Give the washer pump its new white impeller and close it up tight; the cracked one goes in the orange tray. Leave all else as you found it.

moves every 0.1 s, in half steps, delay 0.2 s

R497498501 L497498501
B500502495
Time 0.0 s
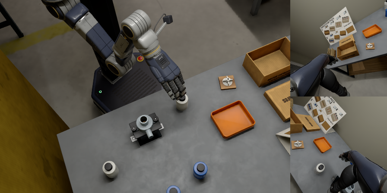C561 R497706379500600500568500427096t515488623i521606624m504606625r487607622l472604602e450722416 L569696471500600500432500573096t515512623i521394624m504394625r487393622l472396602e547710531

B500507483
B500513467
R499500502 B501519453
B502524442
B502527434
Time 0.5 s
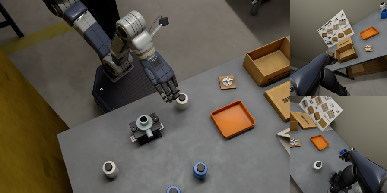C561 R491706377500600500563500422096t515488623i521606624m504606625r487607622l472604602e447722417 L569696464500600500437500578096t515512623i521394624m504394625r487393622l472396602e551710527

B502527432
B502526434
B501523441
B501519451
B501514465
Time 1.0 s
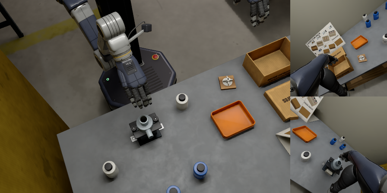C561 R470706374500600500542500409096t515488623i521606624m504606625r487607622l472604602e437722423 L567696439500600500458499591096t515512623i521394624m504394625r487393622l472396602e564710505

B500508481
hold
hold
hold
hold
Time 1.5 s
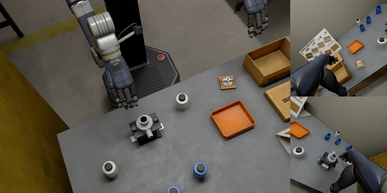C561 R462706374500600500534500406096t515488623i521606624m504606625r487607622l472604602e433722427 L564696430500600500467499594096t515512623i521394624m504394625r487393622l472396602e568710493

hold
hold
Ri499500500m500493500r500499500
Ri497500500m500467494r500480501l501492504
Ri495500500m501444473r501448487l503463506
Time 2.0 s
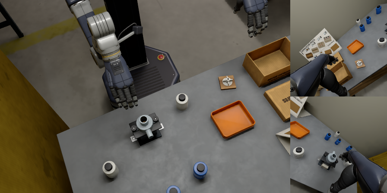C561 R462706374499600500534500406096t515488623i521606624m504606625r487607622l472604602e433722427 L564696430500600500466500594096t515512623i521394624m504394625r487393622l472396602e568710494

Ri495500500m502448456r502436457l507439486
Rm501470460r502456447l507444457
Rr502484459l505472452
Rm501498492r501498485l501496470
Rm501499494r500500498l500501493
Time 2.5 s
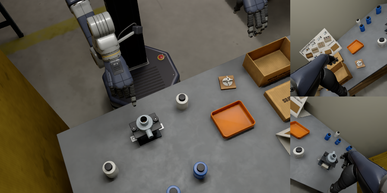C561 R462706374500600500534500406072t515488623i515605624m506544582r489540577l480539579e433722427 L564696430500600500466500594096t515512623i521394624m504394625r487393622l472396602e568710494

Rr500500498l500500498
Rm500500497r500501497l500500498 Lm500503500
Rl500500498 Li498500500m500520498r500513502l500503502
Rr500500498 Li496500500m500547483r500540494l502524507
Li495500500m502557459r502562468l506556494
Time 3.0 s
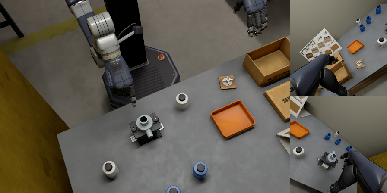C561 R462706374500600500534500406072t515488623i515605624m506543574r490540567l479539560e433722427 L564696430500600500466500594096t515512623i521394624m504395625r487393622l472396602e568710494

Li496500500m502541454r503553450l507562465
Lm502517466r502526452l505540454
Lr501505473l502511463
Lm500500495l500500487
Lm500500498l501500497
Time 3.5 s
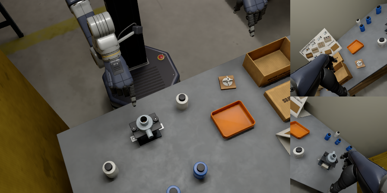C561 R462706374500600500534500406072t515488623i515605624m506543574r490540566l479539560e433722427 L564696430500600500466500594072t515512623i516395624m506456577r490460572l479463569e568710494

R496500500t500507502i500487502 L491500496t500493501i500512501r500500499l500499497
R493500497502500496500t500512502i500483502 L480502487499500502500t500488501i500517501r500500499l500499497e504492502
R491500491502500495500t500511501i500484501 L466504474498500505500t500488501i500515501e509486504
R489502486503498493500t500511500i500489500 L452508461497498507500t500487500i500513500e510480498
R488502482502498490500t500509500i500489500 L439510451496498509500t500487500i500514500e509474491
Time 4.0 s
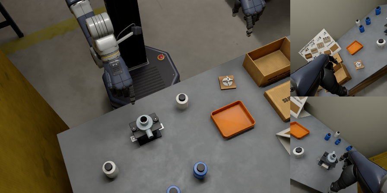C561 R461706373501600501534501406056t515496625i515592626m506543574r490540566l479539560e433722427 L561697428499600500466500594056t515504624i515408625m506456574r490460567l478461560e568709493

R486502478504498486500t500510500i500488500 L430510442495498511500t500487500i500512500e508468486
R483506475505498485500t500511500i500496500 L422510439494498513500t500488500i500505500e497478468
R481508469507498485500t500509500i500495500 L417510436493498515500t500496500i500504500e480494447
R482508468507498484500t500509500 L416512434494498513500t501479497i502522495m500500498r500500498l501500498e472502439
R480506467506498483500t500508499i501485498m500500499r500500499l500500499 L419512431494498513500t500498500i500501500m500500501r500500499l501500500e468502440
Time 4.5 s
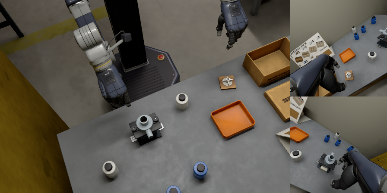C561 R458707367512599505536501407034t515511625i515578626m506543574r490540566l479539560e431722425 L543700413489599496465500594031t515486624i515423625m506456574r490460566l478461560e570702490

R479504469506498483500t500500499i500499500m500501500r500501500l500500499 L425512433492498512500t500496500i500503500m500500501e465504445
R479504469506498481500t500501500m500501500l500501500 L425512438492498512500t499507501i498488502r500500501l500500501e464506449
R480506467506498481500m500500501l500500501 L421514441494498513500e461506450
R485506469506496483500 L421514441494498513500t500502500e459506451
R493510471505498485500t500501500r500499500 L422516439492498512500
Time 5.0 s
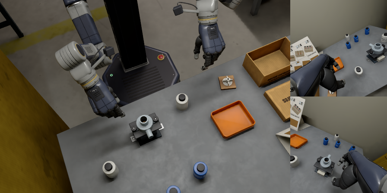C561 R454709358528595512538501407027t515517624i515574626m506544574r490541566l479539559e428720423 L521703394477597491463500593023t515480624i515428625m506456575r490460566l479461559e561703474

R505518474504498486500 L425516438492498512500
R515520476502500490500 L426516436494498513500
R521518483502500496500 L429516433494498513500
R525514489 L437520435495498511500
R523510493 L448526440494498508500
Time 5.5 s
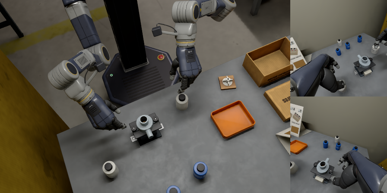C561 R455713350539591517540500408026t515518625i515575626m506544575r490540566l478539560e426719421 L499708376466593486462499592026t515481624i515425625m506456575r490460566l479461560e548704461

R517508497 L462528448496498505500
R513506499 L476526461
R509504500 L486520472
R506500501 L494512484
L497504492
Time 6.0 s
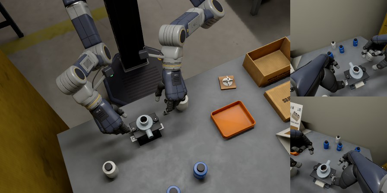C561 R460716348539591517540500408026t515518625i515575626m506544575r490540566l478539560e428719422 L488715361461591484461499592026t515481624i515425625m506456575r490460566l479461560e537704454

R501498503 L496500498
L497498501
L499498502
hold
hold
hold
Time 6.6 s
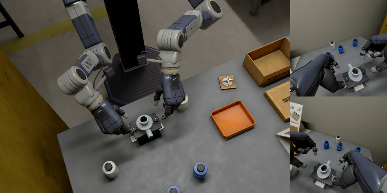C561 R461716348539591517540500408026t515518625i515575626m506544575r490540566l478539560e428719422 L487716359461591483460500592026t515481624i515425625m506456575r490460566l479461560e535704452

hold
R500498504 L500496504
R499498506
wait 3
R500502504500506500500 L498504504500506500500
R500510504500512500500 L497512503500512500500
R502518505500518500500 L493518501500518500500
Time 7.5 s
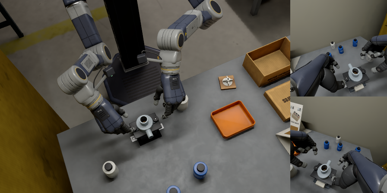C561 R461716348539591517540500408026t515518625i515575626m506544575r490540566l478539560e428719422 L487716359461591483460500592026t515481624i515425625m506456575r490460566l479461560e535704453

R504526506500524500500 L489524500500524500500
R503532508500528500500 L488530497499528502500
R503534508499532502500 L487532499499532502500
R506532507497530501500 L487530499500530500500
R506530507498526499500 L489526500498526499500
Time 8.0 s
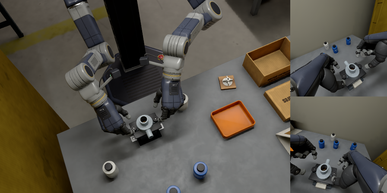C561 R461722349541590510522501402026t515518625i515575626m506544575r490540566l478539560e429726428 L484722359459591491478500598026t515481624i515425625m506456575r490460566l479461560e535707454

R504524506500522500500 L493522501498522499500
R503516503500516500500 L495518502500516500500
R503510503500510500500 L497510501500510500500
R500506504 L499506502
R498502504500502500500 L499502502500502500500
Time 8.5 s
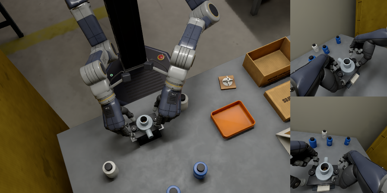C561 R462729349542591499499500400026t515518625i515575626m506544575r490540566l478539560e430733436 L482729359458591501502500600026t515481624i515425625m506456575r490460566l479461560e533709454

R498500504500502500500 L501500503
hold
hold
hold
R500500500t500509500i500491500 L501502498t500491500i500508500
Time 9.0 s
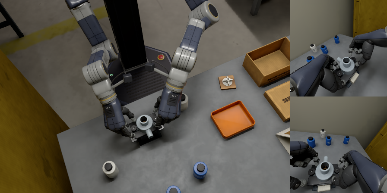C561 R462731350542591498496500400026t515518625i515575626m506544575r490540566l478539560e431734437 L482730358458591502504500600026t515481624i515425625m506456575r490460566l479461560e533709453

Rt500512500i500487500 L504506495t500488500i500511500
R500500500t500512500i500487500 Lt500488500i501512500e501492498
Rt500511500i501491500 Lt500489500i501512500
Rt500504500i501493500 Lt500499500i500503500
Rt500502499i501494498m500500499 Lt501493497i501507497m500500498r500500498l500500498
R499500502500492500500t501510496i502486495m500500497r500501498l501500498 L499500502500490500500t502485494i503515494m500500497r500500497
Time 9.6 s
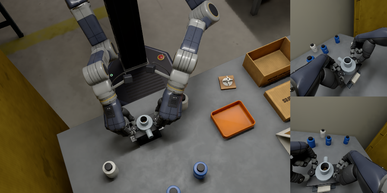C561 R463731349542591498496500400008t515530625i515562626m506543575r490540566l478539560e430733437 L483731358458591502504500600008t515469624i516437625m506456574r490460566l479461560e533708453

R500500500500480500500t502519493i504478491r500500497l501500497 L498498504500480500500t502480492i503519492l501500497
R499498502500470500500t502521492i504477490m500500497 L498496504500472500500m500500497r500500497l501499497
R501496503500466500500t502522492i503477490m500500497r500500497l501500497 L498498504500466500500t502480493i502518493m500500497r500500497
R502494501500464500500i500476490m500500497r500500497 L500498504500464500500i503518493m500500497l501499498
R503494499498464499500t505520493m500500497l501500497 L503498503500464500500t504480493m500500497r500500497l500500498
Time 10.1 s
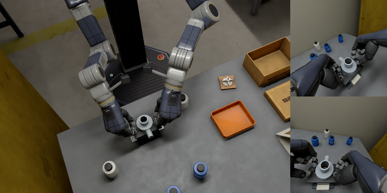C561 R462731349542591504509500400005t515532624i520560626m506544572r490540564l479539558e429732435 L482731358458591497491499600005t514468623i516439624m506456571r490460563l479461557e533709454

R503496499498464499500t507519493i498476489m500500497r500500497 L500498504500464500500t505480493m500500497l500500498
R500498500500464500500 L498498504498462499500
R500498500500464500500i504477490m500500497r500501497l500500498 L498498504498462499500m500500497r500499497l500499498e486498492
R502498501500464500500 L498498504500464500500
R502498501501464498500t504521492m500500497l500501498 L498498504500464500500t504479493i503517494m500500497l500499498
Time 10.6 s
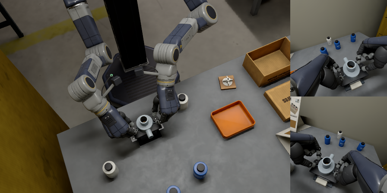C561 R463731349538591518542500409005t515532624i517560626m506544567r491540560l480539554e426727428 L482731357462591482458500591005t514468623i516440624m506456567r490460559l479460553e531711454

R501498503501464498500 L500496504500464500500
R501498503500466500500t503522492i504478491m500501498r499501499l500501499 L498498504500466500500m500499498r500499499l500499499
R501498503500472500500 L500498504500472500500
R499498502500484500500 L500498504501484498500
Rr500501499l500501499 L501498503501494498500i503518493r499498500
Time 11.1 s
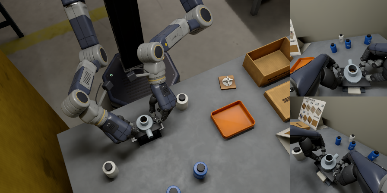C561 R463731349530591530570500429005t517532624i516560625m506544564r490541557l479540552e423718420 L482731358469590470430500572005t514468624i516440625m506456563r490459557l478459551e526711452

hold
hold
R498498504500514500500t501511497i501488496 L502498501500512500500t502489497i501509497r500500499
R497496503500526500500t500499500i500499500r500499501l500499501 L504498502500526500500t499500500i499500500r501501500e525500509
R497496503499530502500t500498500i500501500 L507498503500530500500t500501500i500498500
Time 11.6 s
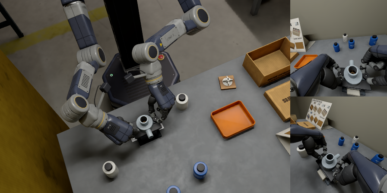C561 R463731349528591532575500434006t517532624i517560626m506545563r490542556l478541551e423716418 L483731358472591469425500566006t514468624i516439625m506455563r490457556l478458551e524710451

R496498500499530502500t500497500i500502500 L509498504500530500500t499502500i500497500
R491498500500530500500t501497500i500503500 L507500508500530500500t499503500i500496500
R491498500500530500500t500493500i500509500m500500502r500500502l501500502 L507500510500530500500t500508499i500492500m500500502r500501502l500501501
R492498499500530500500t499490500i499514499m500499505r500500504l501498503 L508500510499530502500t501510500i500490500m500499504r499501504l501503503
R495498498500526500500i499511499m500500506r500499503l501499505 L508500510499528502500i500491500m500500506l500501504
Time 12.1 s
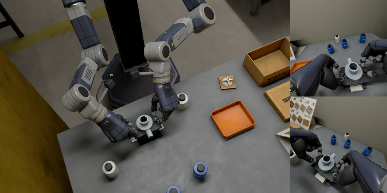C561 R462731348535591523555500416011t517528624i516563626m506545563r490541557l478540552e424723424 L484731358465591477445500583010t514471624i516436625m506455563r491458556l478458551e530711454

R514500493500516500500i499505499m500500506r500501504l500499503 L487500514500518500500m500500506r500501507l500501503
R532500488t499498500m500500506r500500504l500500502 L466498518m500501505r500501505l500499504
R517500486m500499505l500500502 L477500516m500501505r500501505l501501505e500500500
R493500486 L501500513m500501504l501501504
R488498484t501506500r500500502 L507500519i500506500
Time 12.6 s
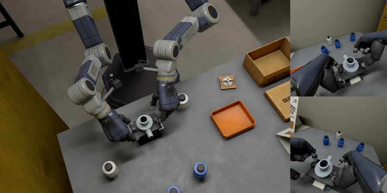C561 R464731346539591516538500408028t515516624i515575625m506544571r490541563l479539557e426726427 L482731362461591484461500592027t515481624i515423625m506455570r490460563l478460555e533713456

R495496478t500508500l500500502 L503500523i500507500
R508496477t499510499 L493502525i500510500
R519496482t501513499 L483502523i501511500
R527496494t504514499 L473502512i502513500
R529494504t508513499 L465502504i503514499
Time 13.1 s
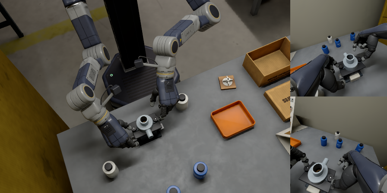C561 R463731341539591517538500408033t512511625i515575625m506543574r490541566l478539559e426722423 L482731366461591483461500592029t515481624i513418625m506456574r490460566l479461559e535715459

R510496492t511508500 L477500522i503515499
R479500473t506500501 L493500541i504516499
R448500490t500495501 L519498515
R443500525t498493501 L543498478i500497500e518488504
R474502554 L531500450i499492500
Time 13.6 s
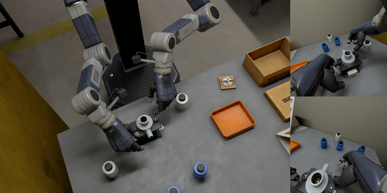C561 R466731337539591516539500408019t517525624i515575625m506543574r490541566l478539560e426719421 L480731371461591484461500592023t515481624i516431625m506456574r490460566l479461559e536717460

R511500564 L504500443
R534500537 L475500469
R538502504 L462498501
R519498491 L479496513
R496496489 L501498513i500502500
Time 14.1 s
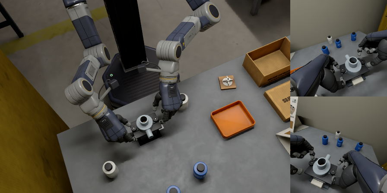C561 R462731346539591516538500408025t516519625i515575625m506543574r490541566l478539560e425726427 L483732361461591485462499592025t515481624i516426625m506456574r490460566l479461559e534713456

R490498483t501506499 L507498519
R493496477t500508499 L505498524i500506500
R506496476t499511499 L495500526i500508500
R520496480t501513499 L483500523i501510500
R528498495t504514499 L473500512i502512500
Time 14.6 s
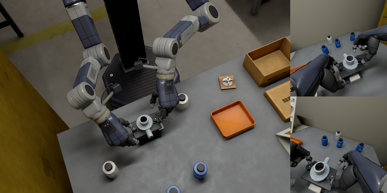C561 R463731342539591517539500408034t514510625i515575625m506543574r490541566l478539560e426723424 L482731364461591484461500592029t515481624i514419625m506456574r490460566l479461559e534714458

R530498507t508513499 L466502507i503514500
R512498492t510508500 L478500525i503515499e505504504
R481498474t506500501 L495502541i504517499e521514521
R451496491t500494501 L520502518i504517498
R445496526t498493501 L544500480i500499500
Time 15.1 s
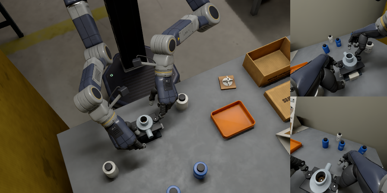C561 R469731339539591517539500408018t516526623i515575625m506543574r490541566l478539560e427720422 L482731368462591483459500591029t515481624i513418626m506456574r490460566l479461559e535715459

R474498552t498494501 L530498452i499493501
R510500561 L503498444i499491501
R533502539 L474498471
R537502506 L460498502
R517498490 L478498514
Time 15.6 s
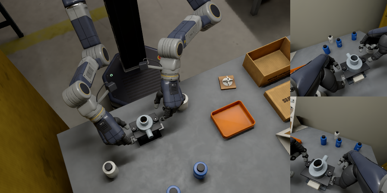C561 R460731345539591516538499408025t515519625i515575625m506543574r490541566l478539560e425726426 L486732362461591484462499592024t515481624i516427625m506456574r490460566l479461559e535713458

R495496487 L500498515i500502500
R490498483t501505499 L507498519i500506500
R493496477t499508499 L505498524i500508499e515504511
R504496476t498511499 L493500525i500508499
R516496479t499515499 L481502522i501510499
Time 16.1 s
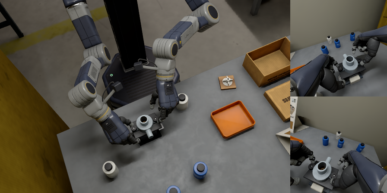C561 R464731344539591517539500408034t517510625i515575625m506543574r490541566l478539560e426724425 L482731363461591484461500592028t515481624i515420626m506456574r490460566l479461559e534714457

R528498491t503518499 L471500511
R531500503t508516499 L465498504i503511499
R515498491t512512499 L478496521i503512499
R485498476t510504500 L493496536
R449498492t502495501 L524496515
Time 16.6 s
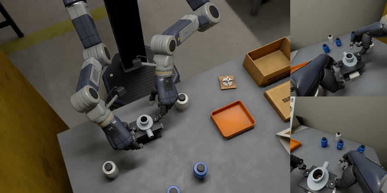C561 R468731340539591516539500408020t509524623i515575625m506543574r490541566l478539560e427721423 L482731366462591483459500591028t515481624i513420625m506456574r490460566l479461559e535715458

R442500527t499492501e490524513 L546498481i500497501
R471502555t497492501 L532498453i499494501
R508502565 L500498445i499494501
R531502538 L473496473e478478475
R537500506 L463496505e487492490
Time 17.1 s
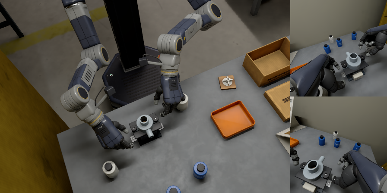C561 R458731342539591516538500408023t516521624i515575625m506543574r490541566l478539560e425724425 L486731365461591484462499592024t515481624i516428625m506456574r490460566l479461559e537715459

R518498488t500499500 L479498517e499502502
R496496485 L501502518
R488498482t501504500 L505504518i501505500
R495498478t500507500 L502504521i501507499
R506496476t499510500 L491502525i501508499
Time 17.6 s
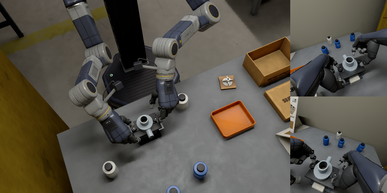C561 R464731345539591517539500408031t516513625i515575625m506543574r490541566l478539560e427725426 L482730363461591484461500592028t515481624i515420626m506456574r490460566l479461559e535713457

R518496480t500513499 L479502523i501509499
R528496491t503517499 L469502510
R532498501t508517499 L465502504i503511499
R515498487t513513499 L478500521i503511500
R491498472t519511500 L495500535i504512500
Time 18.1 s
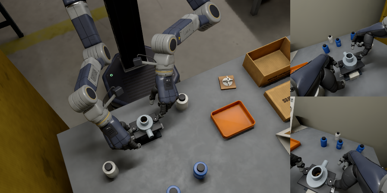C561 R465731340538591516539500408029t505515624i515575625m506543574r490541566l478539560e427721423 L482731367462591483459500591028t515481624i513420625m506456574r490460566l479461559e535715458

R458500492t509502500 L529502513i502507500
R446498528t500494501 L548500480i500497500
R470500557t496492501 L530498452i499494500
R502500564 L502498442i499494500e482466468
R511500544 L491498461
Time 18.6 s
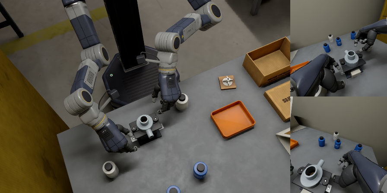C561 R460731339539591516538500408019t519525623i515575625m506543574r490541566l478539560e425721422 L485731368461591484461500592023t515481624i516431625m506456574r490460566l479461559e538716461

hold
hold
hold
R520496496 L480500511
R534496489 L461500518
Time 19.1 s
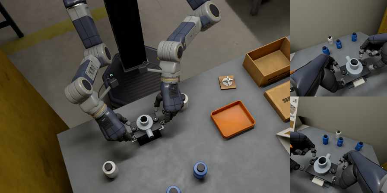C561 R460731347539591516538500408025t515519624i515575625m506543574r490541566l478539560e426727428 L486731360461591484462499592025t515481624i515425625m506456574r490460566l479461559e535712456

R518496488 L476500515
R494496489 L501500513
R488496482t501505500 L507500519i500505500
R494496475t500507500 L503500523i500506500
R504496476t500510500 L493500525i500508500
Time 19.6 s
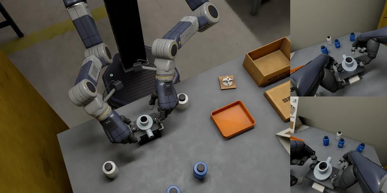C561 R464731345539591517539500408031t515513624i515575625m506543574r490541566l478539560e427724426 L482731362461591484461500592028t515481624i515420625m506456574r490460566l479461559e534713457

R515498481t501514499 L483502523i501510500
R527498494t504515499 L475502513i502512500
R529498504t507514499 L470502504i503513499
R511498490t511510500 L478500521i503513499
R479500473t508501501 L493498536i504514499
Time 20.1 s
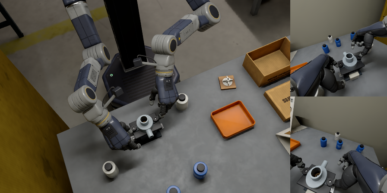C561 R465730339539591516539500408027t507517624i515575625m506543574r490541566l478539560e427720423 L482731367462591483460500591028t515481624i513419626m506456574r490460566l479461559e535715459

R448498490t501495501 L521494516e525504518
R443496525t498493501 L548494482i500497500e522488505
R474500554 L529498454i499493500e498476484
R511500564t498496500 L499502445
R533500539 L472500470
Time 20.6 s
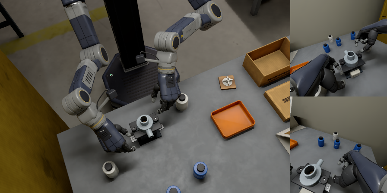C561 R459730339539591516538500408022t517522624i515575625m506543574r490541566l478539560e424721422 L485731368461591484461500592022t515481624i517432625m506456574r490460566l479461559e538716461

R537498506 L462498503
R519496491 L478498514
R499496488 L499498517i500502500
R492496483t502505500 L506500520i500506500
R495494478t501507500 L502500525i500508500
